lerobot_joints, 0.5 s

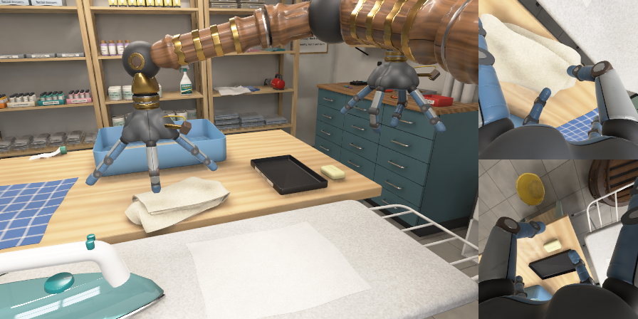R joints 33 98 -89 101 98 -89 -43, 677 -81 183, 0 0 -100, -34 94 0, 75, tips 0 -47 179, 146 0 157, 0 47 179, -146 0 157. L joints -8 100 105 82 -103 -77 -75, 690 594 104, -1 0 -100, -100 5 1, 55, tips 0 37 179, 146 0 157, 0 -37 179, -146 0 158. Torso joints 304. Camera -67 622 424, 89 -29 -35, -32 -95 -2
{"right_j1.pos": 33.1, "right_j2.pos": 98.3, "right_j3.pos": -89.1, "right_j4.pos": 100.5, "right_j5.pos": 98.1, "right_j6.pos": -89.1, "right_j7.pos": -42.5, "right_grip.pos": 38, "right_thumb_x.pos": 0.0, "right_thumb_y.pos": -47.3, "right_thumb_z.pos": 178.8, "right_index_x.pos": 146.1, "right_index_y.pos": -0.1, "right_index_z.pos": 157.5, "right_middle_x.pos": -0.1, "right_middle_y.pos": 47.5, "right_middle_z.pos": 178.9, "right_ring_x.pos": -146.1, "right_ring_y.pos": 0.0, "right_ring_z.pos": 157.1, "left_j1.pos": -7.8, "left_j2.pos": 100.5, "left_j3.pos": 104.6, "left_j4.pos": 82.5, "left_j5.pos": -103.1, "left_j6.pos": -77.2, "left_j7.pos": -74.8, "left_grip.pos": 28, "left_thumb_x.pos": 0.0, "left_thumb_y.pos": 37.4, "left_thumb_z.pos": 179.2, "left_index_x.pos": 146.1, "left_index_y.pos": -0.1, "left_index_z.pos": 157.3, "left_middle_x.pos": -0.3, "left_middle_y.pos": -37.1, "left_middle_z.pos": 179.1, "left_ring_x.pos": -146.0, "left_ring_y.pos": 0.1, "left_ring_z.pos": 157.6, "t1.pos": 304.4}

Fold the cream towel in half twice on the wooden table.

{"right_j1.pos": 33.1, "right_j2.pos": 98.4, "right_j3.pos": -89.0, "right_j4.pos": 100.5, "right_j5.pos": 98.2, "right_j6.pos": -89.2, "right_j7.pos": -42.5, "right_grip.pos": 39, "right_thumb_x.pos": 0.0, "right_thumb_y.pos": -47.4, "right_thumb_z.pos": 178.8, "right_index_x.pos": 145.8, "right_index_y.pos": -0.1, "right_index_z.pos": 158.3, "right_middle_x.pos": -0.2, "right_middle_y.pos": 47.6, "right_middle_z.pos": 178.8, "right_ring_x.pos": -146.0, "right_ring_y.pos": 0.0, "right_ring_z.pos": 157.0, "left_j1.pos": -7.2, "left_j2.pos": 97.6, "left_j3.pos": 107.1, "left_j4.pos": 82.2, "left_j5.pos": -101.9, "left_j6.pos": -74.5, "left_j7.pos": -78.9, "left_grip.pos": 28, "left_thumb_x.pos": 0.0, "left_thumb_y.pos": 37.3, "left_thumb_z.pos": 179.2, "left_index_x.pos": 145.9, "left_index_y.pos": -0.1, "left_index_z.pos": 157.9, "left_middle_x.pos": -0.3, "left_middle_y.pos": -37.8, "left_middle_z.pos": 179.3, "left_ring_x.pos": -146.0, "left_ring_y.pos": 0.1, "left_ring_z.pos": 157.8, "t1.pos": 303.4}
